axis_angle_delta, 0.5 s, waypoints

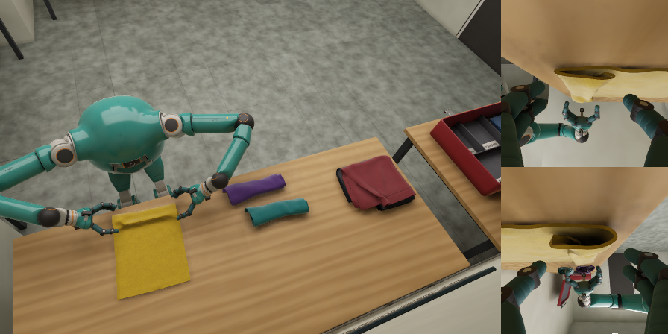R 408 -115 850, 6 82 -57, -100 5 -3, 93, tips 0 -55 146, 12 55 147, -12 55 147. L 435 148 846, -6 -82 -57, 100 -9 3, 94, tips 0 56 145, 12 -55 147, -12 -54 146. Base. Camera 1097 113 2130, -48 27 -83, 37 92 8

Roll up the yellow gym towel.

right position: 0.0 0.7 -1.0; rotation: -0.41 -0.87 -0.28 0.2; gripper: 9.4; thumb: 0.0 0.0 0.0; index: 0.0 0.0 0.0; middle: 0.0 0.0 0.0
left position: 0.0 -0.7 -1.1; rotation: 0.15 -0.25 -0.96 0.5; gripper: 9.4; thumb: 0.0 0.0 0.0; index: 0.0 0.0 -0.1; middle: 0.0 -0.1 0.0
